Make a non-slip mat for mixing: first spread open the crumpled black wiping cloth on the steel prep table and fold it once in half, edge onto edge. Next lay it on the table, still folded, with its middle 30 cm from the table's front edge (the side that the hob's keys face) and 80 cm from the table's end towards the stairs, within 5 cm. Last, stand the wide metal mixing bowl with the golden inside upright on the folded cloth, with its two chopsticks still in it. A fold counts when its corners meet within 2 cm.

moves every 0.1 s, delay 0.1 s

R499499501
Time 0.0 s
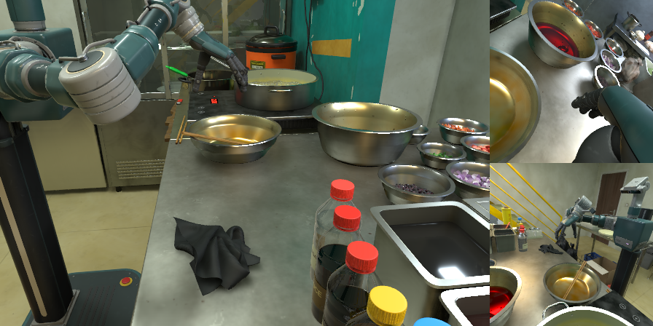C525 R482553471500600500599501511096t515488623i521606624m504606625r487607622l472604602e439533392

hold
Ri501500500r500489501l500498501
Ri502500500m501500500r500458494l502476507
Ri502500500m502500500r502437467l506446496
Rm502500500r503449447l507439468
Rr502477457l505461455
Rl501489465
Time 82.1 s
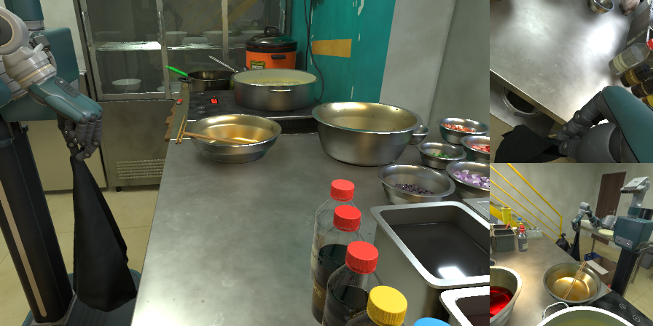C525 R422566398483599498598517511000t515539625i524548625m506548626r490543556l478542551e343555365

hold
hold
hold
hold
hold
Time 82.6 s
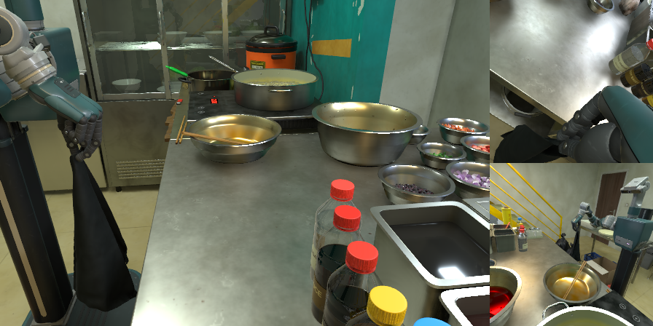C525 R422566398483599498598517511000t515539625i524548625m506548626r490543556l478542551e343555365

hold
hold
hold
hold
hold
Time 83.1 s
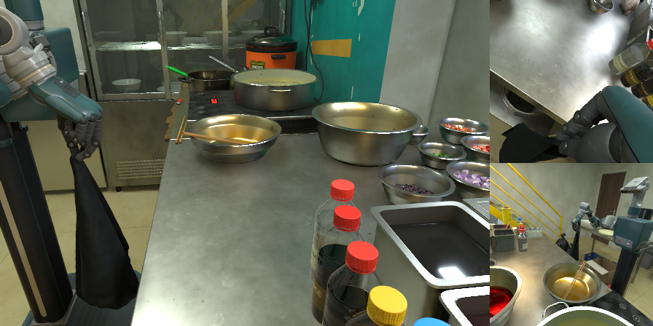C525 R422566398483599498598517511000t515539625i524548625m506548626r490543556l478542551e343555365

hold
hold
hold
hold
hold
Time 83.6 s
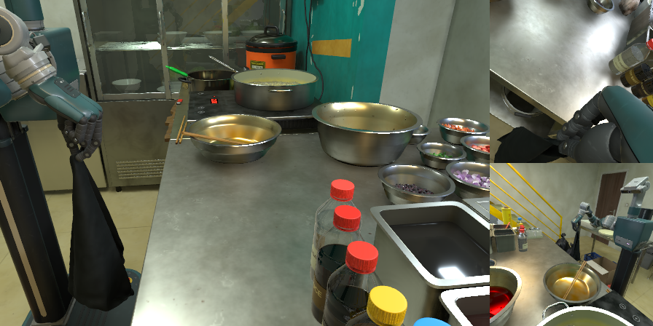C525 R422566398483599498598517511000t515539625i524548625m506548626r490543556l478542551e343555365

hold
hold
hold
hold
hold
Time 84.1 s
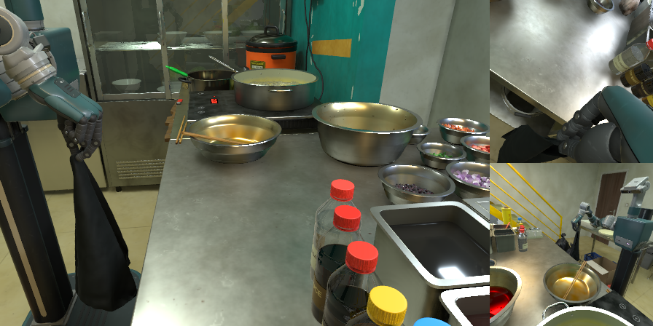C525 R422566398483599498598517511000t515539625i524548625m506548626r490543556l478542551e343555365

hold
hold
hold
hold
hold
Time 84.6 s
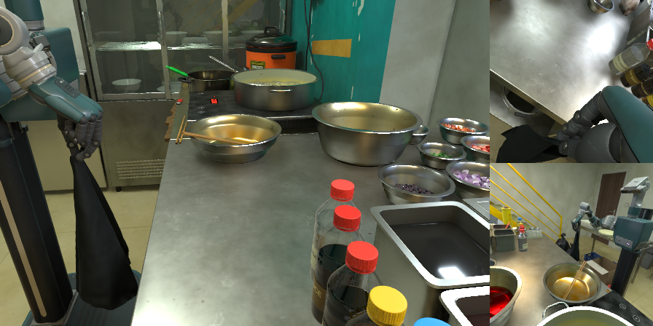C525 R422566398483599498598517511000t515539625i524548625m506548626r490543556l478542551e343555365

hold
hold
hold
hold
hold
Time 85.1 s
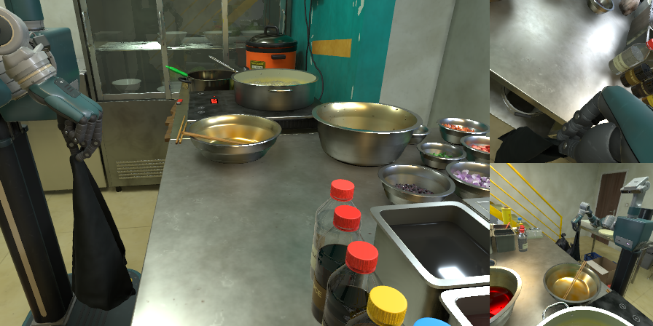C525 R422566398483599498598517511000t515539625i524548625m506548626r490543556l478542551e343555365

hold
hold
hold
hold
hold
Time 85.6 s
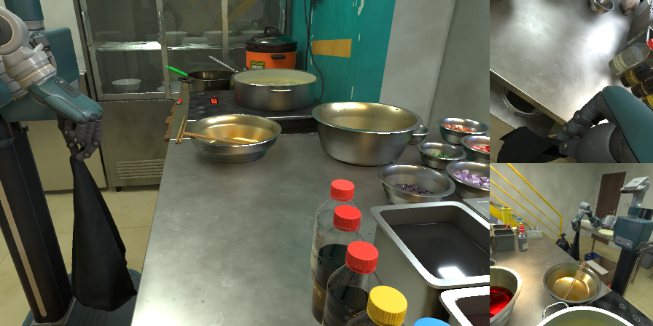C525 R422566398483599498598517511000t515539625i524548625m506548626r490543556l478542551e343555365

hold
hold
hold
hold
hold
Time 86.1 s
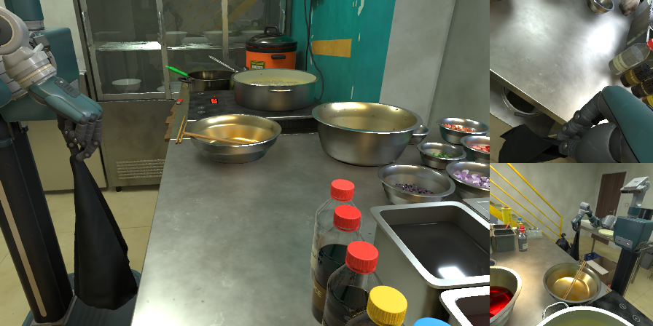C525 R422566398483599498598517511000t515539625i524548625m506548626r490543556l478542551e343555365

hold
hold
hold
hold
hold
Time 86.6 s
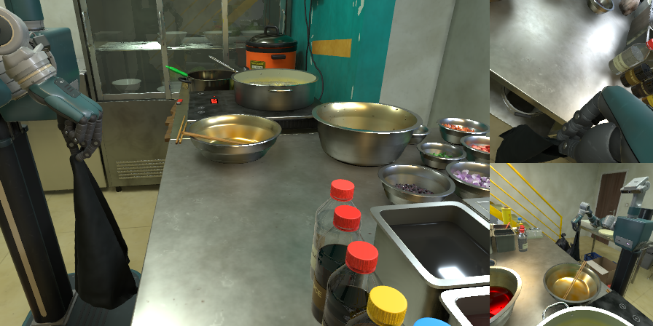C525 R422566398483599498598517511000t515539625i524548625m506548626r490543556l478542551e343555365

hold
hold
hold
hold
hold
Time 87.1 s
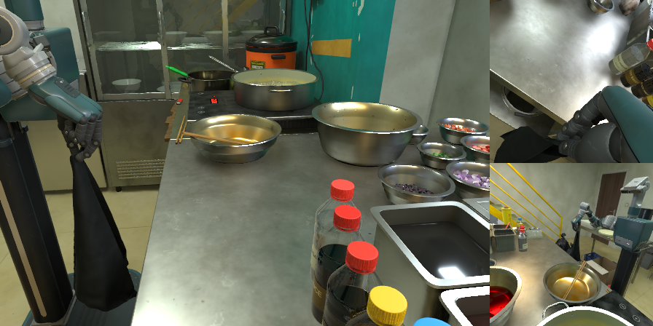C525 R422566398483599498598517511000t515539625i524548625m506548626r490543556l478542551e343555365

hold
hold
hold
hold
hold
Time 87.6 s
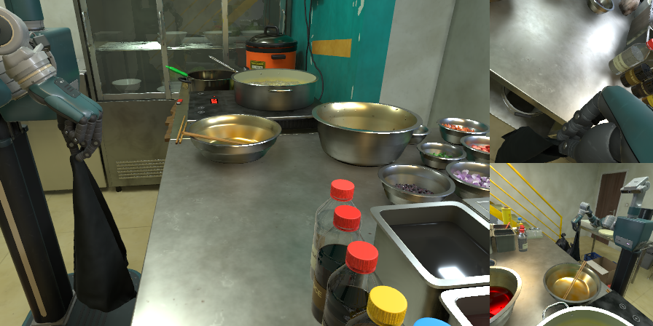C525 R422566398483599498598517511000t515539625i524548625m506548626r490543556l478542551e343555365

hold
hold
hold
hold
hold
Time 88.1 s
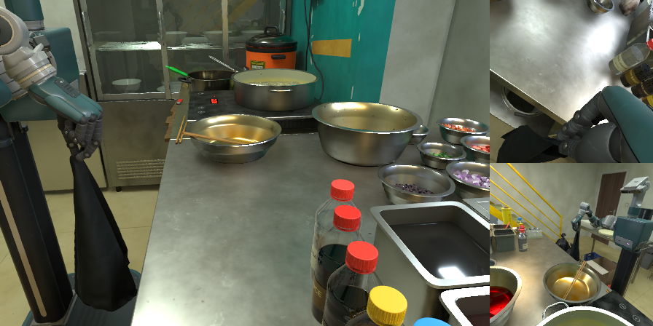C525 R422566398483599498598517511000t515539625i524548625m506548626r490543556l478542551e343555365

hold
hold
hold
hold
hold
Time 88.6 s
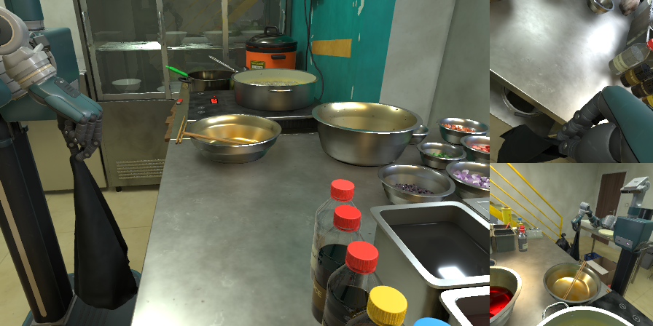C525 R422566398483599498598517511000t515539625i524548625m506548626r490543556l478542551e343555365

hold
hold
hold
hold
hold
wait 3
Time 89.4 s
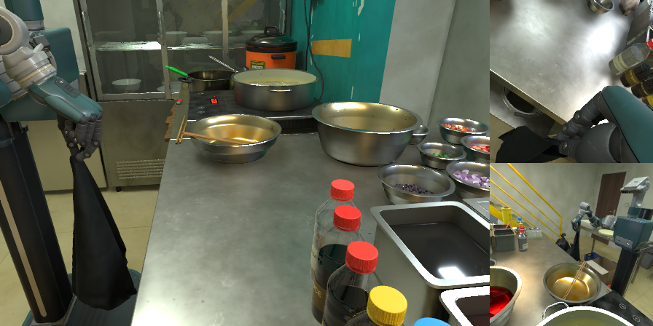C525 R422566398483599498598517511000t515539625i524548625m506548626r490543556l478542551e343555365

hold
hold
hold
hold
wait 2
R502476500500504497500
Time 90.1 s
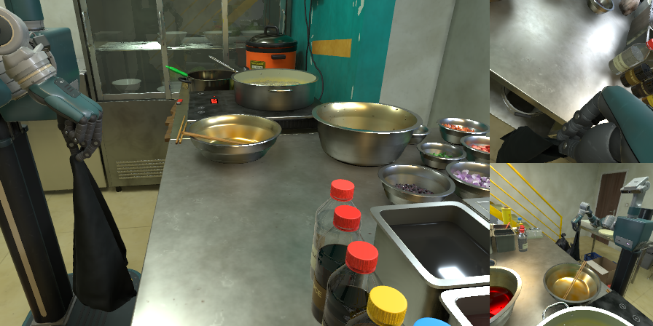C525 R422566398483599498598517511000t515539625i524548625m506548626r490543556l478542551e343555365

R505453498500509494500
R506441498500511493500e526479488
R506442499500511494500e524471489
R508441501500511493500e524464491
R510444503500511493500e527465492
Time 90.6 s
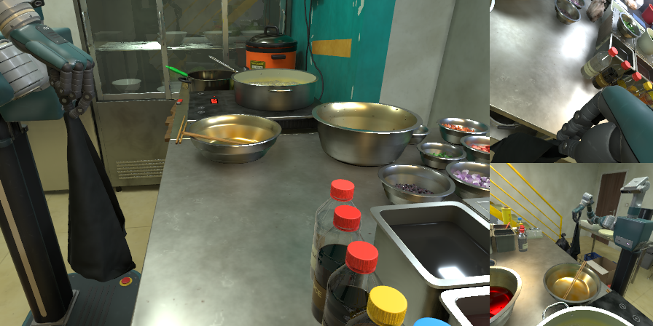C525 R425542397493600500600507496000t515539625i524548625m506548626r490543556l478542551e353547361

R509460505500509495500e526475495
R507476506500507497500
R506484506499505498500
R506485506499505499500e519491500
R506485506499505499500e519490500
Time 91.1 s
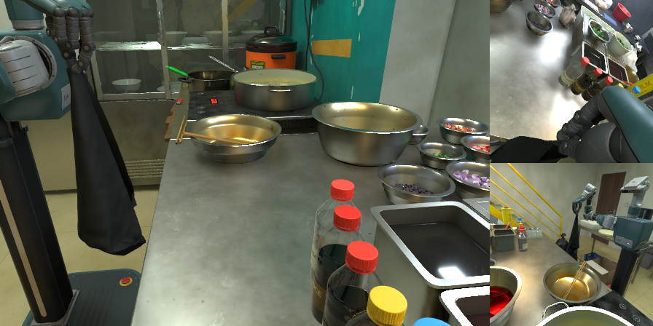C525 R429525399501600500598499482000t515539625i524548625m506548626r490543556l478542551e366536359

R506485506500505499500
R506486506500505498500
R505489506499505499500
R505491507499504499500e489481502
R505491507500504499500
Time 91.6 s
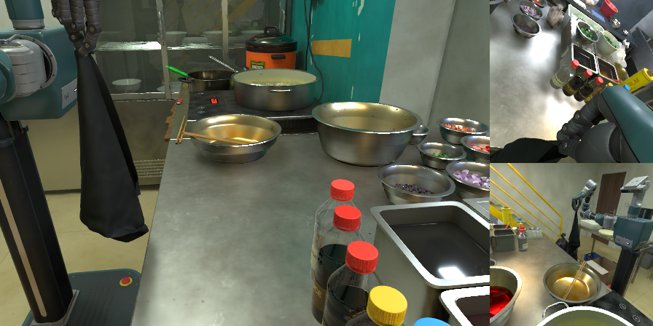C525 R433520401502600499597497474000t515539625i524548625m506548626r490543556l478542551e378531359

R505489508500505499500
R506488510499505499500
R506490509499504499500
R506491507500503499500e486479506
R506492506500504498500
